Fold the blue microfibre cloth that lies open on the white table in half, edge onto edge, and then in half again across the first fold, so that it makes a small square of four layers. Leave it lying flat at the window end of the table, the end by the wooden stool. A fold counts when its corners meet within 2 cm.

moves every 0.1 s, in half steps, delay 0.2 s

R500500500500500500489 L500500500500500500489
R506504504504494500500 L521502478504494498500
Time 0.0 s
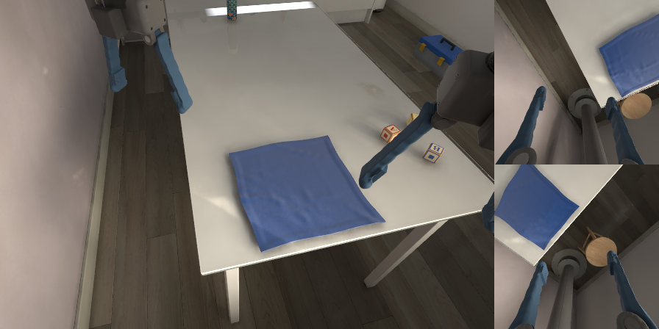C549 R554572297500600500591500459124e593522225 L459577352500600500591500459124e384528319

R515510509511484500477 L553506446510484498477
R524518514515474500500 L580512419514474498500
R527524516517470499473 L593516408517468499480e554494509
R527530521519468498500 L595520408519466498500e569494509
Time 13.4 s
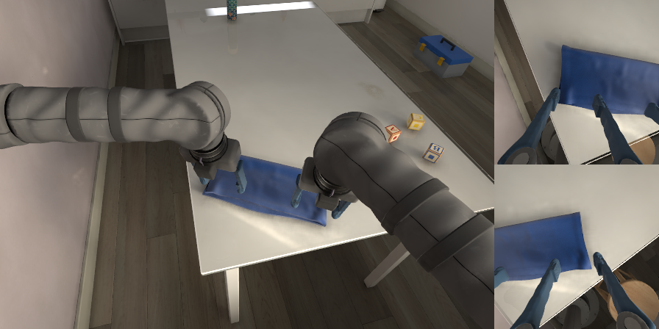C549 R538628331506596527596502472070e570562238 L489628346510596526596498472070e401557313

R446464531 L443422545
R436474537498500496497 L430436555498500501492
R426484541498500496500 L418448563
R420486546498500495497 L410458568500500500496
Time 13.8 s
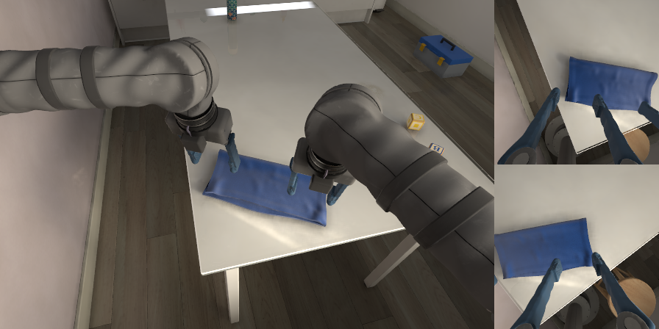C549 R533619334507596527596501472064e567558242 L484612350509596526596498472070e396549316

R416488546 L404466573501500502500
R412490548498500496500 L401472577501500502496
R409494547 L400476580
R404500545501500497500 L398480580501500502497
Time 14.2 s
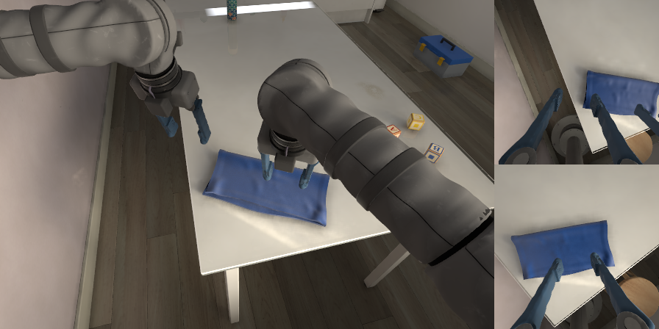C549 R520616342509596526596498472059e555556253 L468604361509596526596499472059e384543316

R406508540 L394484582
R410514533 L392488583501500502496
R417522526 L389490584
R424526521 L387492585501500502496
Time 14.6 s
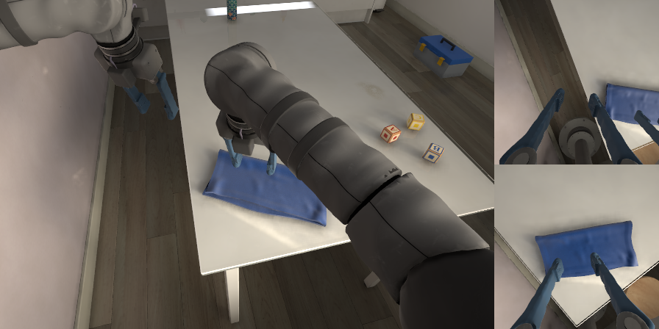C549 R503616350511596525596497471059e538553261 L450601375508596526596499472052e374541314

R431530517 L386494588
R440528513 L392498583
R460518509 L425498557
L462500528
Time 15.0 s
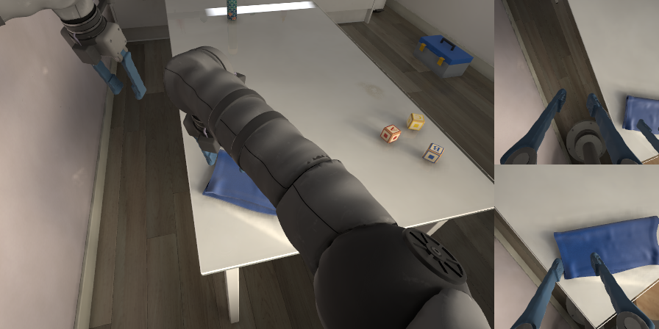C549 R490621354511596525596496471059e523553265 L430599390508596526596500472044e369539312

R496502502
hold
hold
R496518500498500496500
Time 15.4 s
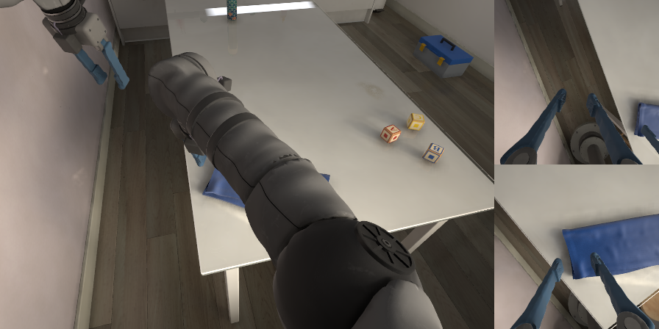C549 R485623355511596526596496471059e518553265 L421599398508596526596500472044e368538312

R494538501496500491500
R493552499
R497552499499500494500
R500546500
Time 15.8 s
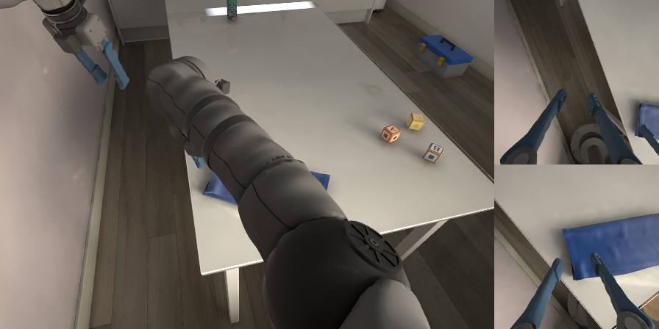C549 R484626355513596525596494472059e514553266 L421599398508596526596500472044e368538312

R500538500501498497492
R503524501
R508512499500500500484
R510506498
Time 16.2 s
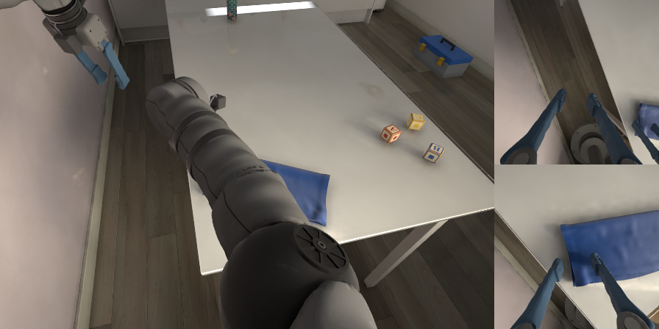C549 R484635355516596524596491472059e507554265 L421599398508596526596500472044e368538312

R514504496500502500491
R511504495500500500500
R509504496500500500492
R511504495
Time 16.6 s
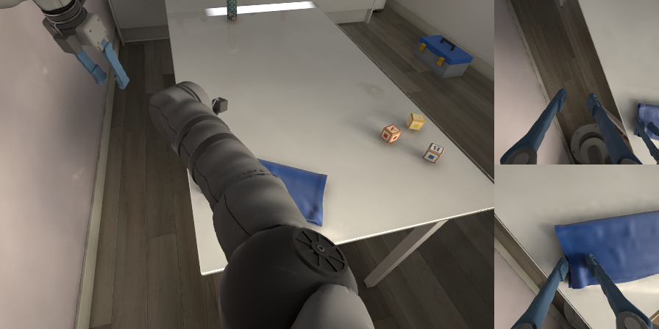C549 R485635355516596524595491472035e508555265 L421599398508596526596500472044e368538312

R511504495500500500492
R514504496
R510504498501500502492
R512504497
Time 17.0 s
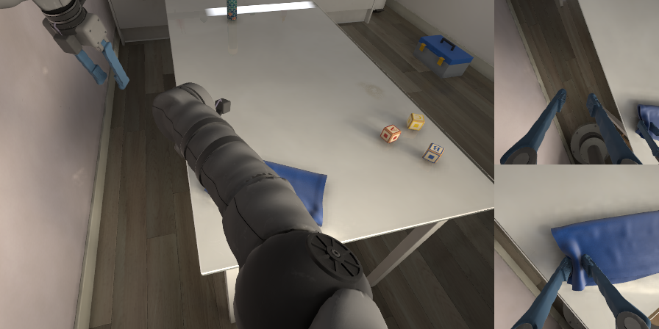C549 R487635354516596524595491472020e511556264 L421599398508596526596500472044e368538312

R511504495499500503494e520500500
R513506494500500504494
R514506496501500508500
R514506496501500508500
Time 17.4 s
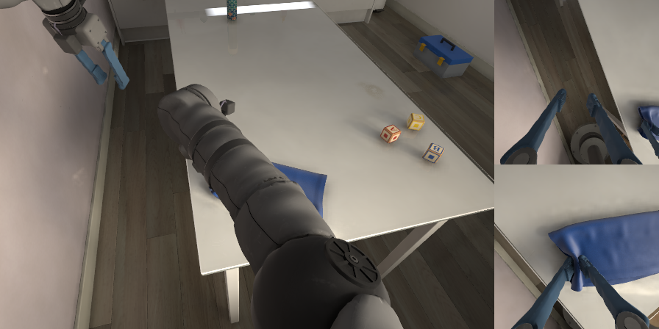C549 R489636353516596524596492472007e514557264 L421599398508596526596500472044e368538312

R509502496
R507488497502500504500
R509470496503500507500
R515450495505500515500
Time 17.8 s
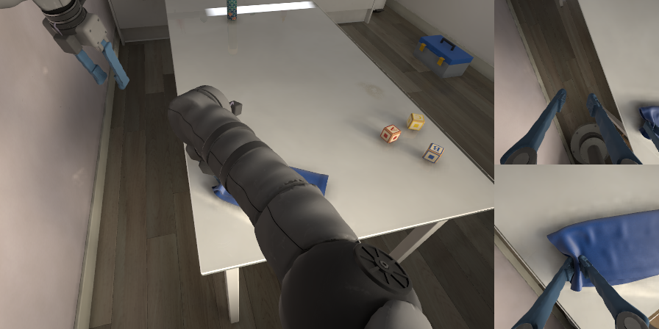C549 R490636353512596525596495472006e519557263 L421599398508596526596500472044e368538312

R518440496504500520500
R514454496503500516500
R507476497502500510500
hold
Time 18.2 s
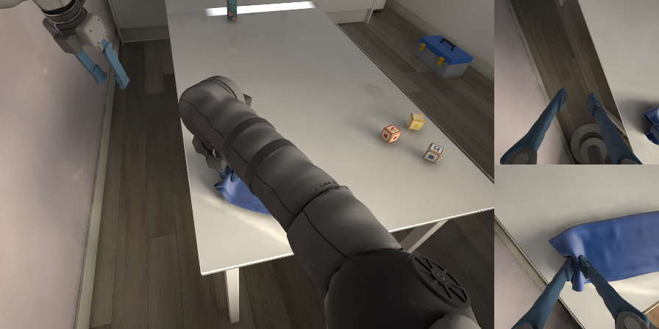C549 R493629352505596528596503472006e530558261 L421599398508596526596500472044e368539312

hold
R498500501500500500490
hold
hold
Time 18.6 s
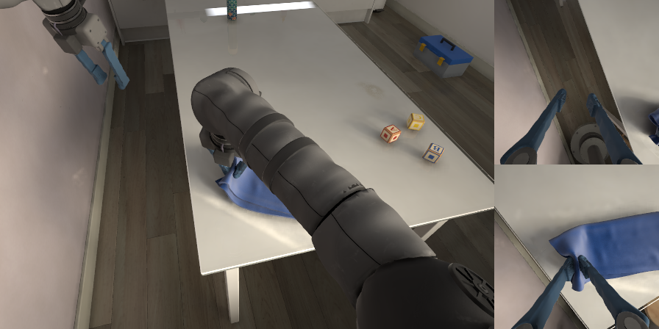C549 R494626352501596529596507472006e534558260 L421599398508596526596500472044e368538312

hold
R498502501
hold
hold
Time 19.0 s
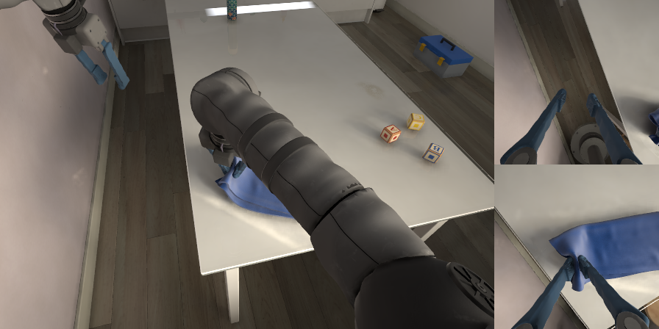C549 R493626352501596529596507472005e533558261 L421599398508596526596500472044e368538312

hold
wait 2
R510472498504500520500
R520444496512500541500
R537428490516500556500e624520440
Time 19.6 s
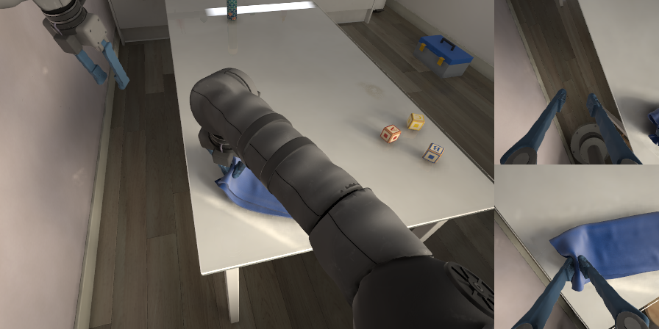C549 R493626352501596529596507472005e533558261 L421599398508596526596500472044e368538312

R546430486519500562500
R558440483519500562500
R570448480519500562500
R582462477517498558500
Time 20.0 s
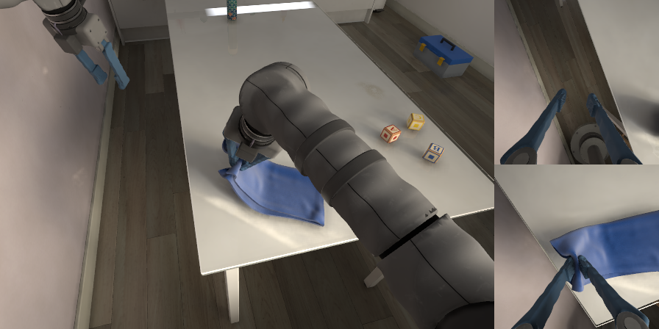C549 R498616351476590536590535473004e551561252 L421599398508596526596500472044e368539312

R589476474516500552500
R592494475514500542500
R591508473510500533500
R583524476506500519500
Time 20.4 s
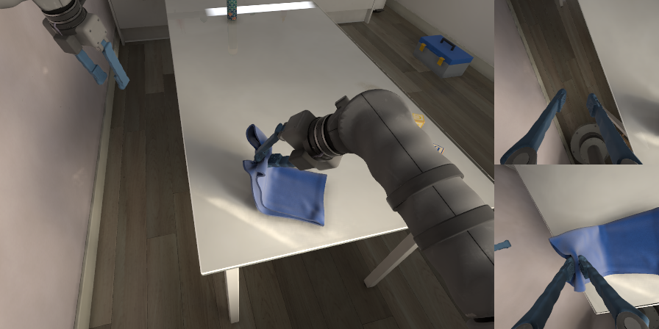C549 R511609347447573544573565479004e565568237 L421599398508596526596500472044e368539312

R575536477
R560544482500500500500
R546546486498500496500
R527534492498500495500
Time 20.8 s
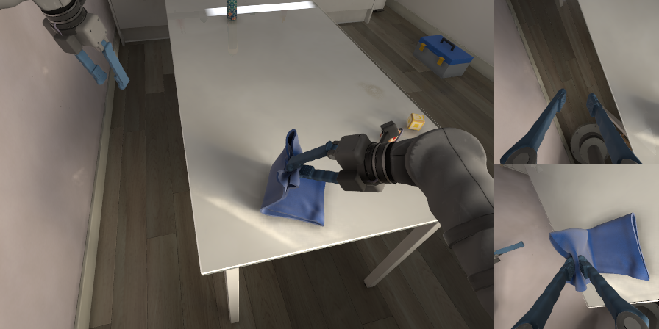C549 R527613342438562547562576482004e570573227 L421599398508596526596500472044e368539312

hold
hold
hold
hold
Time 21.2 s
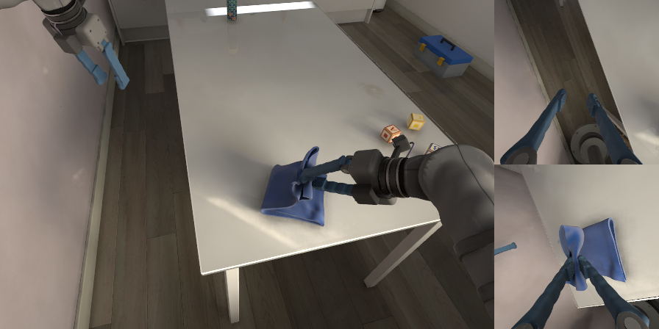C549 R532618341439564546564574481004e570573227 L421599398508596526596500472044e368539312

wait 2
R508516494498500496500
R517532488499500492500
R520546487
R517546490499500494500
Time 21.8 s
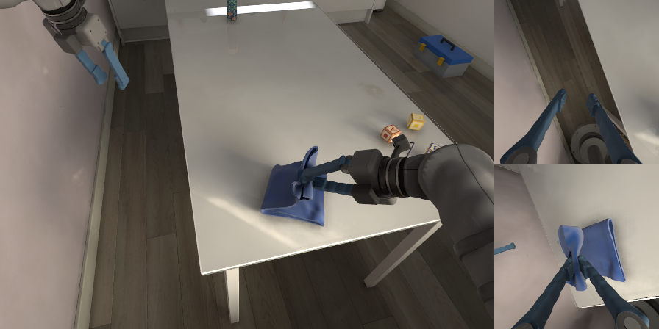C549 R532618340440565546565574481004e570573227 L421599398508596526596500472044e368538312

R513542494
R510538498
R505526498
hold
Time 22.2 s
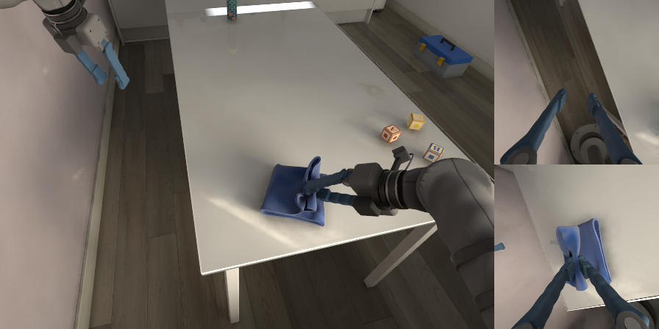C549 R536626339442568546568571481004e569575226 L421599398508596526596500472044e368538312

hold
hold
hold
hold
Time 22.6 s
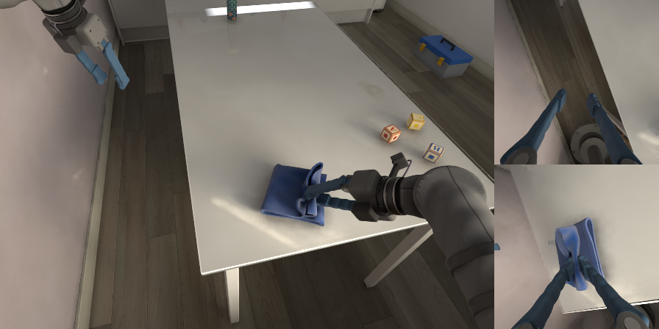C549 R536629338443568546568571480004e568576226 L421599398508596526596500472044e368538312

hold
R502498499
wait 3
R495494502500500500516
R486486504500500500536
R481480506
R483482505
R488488503
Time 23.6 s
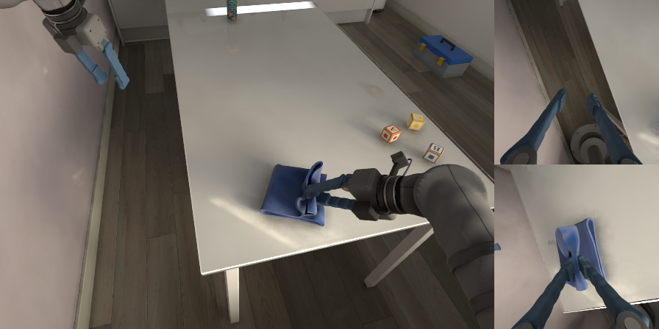C549 R536628338443568546568571480004e569575226 L421599398508596526596500472044e368538312

R496494500
R518494492
R538488483
R550480480499500498500
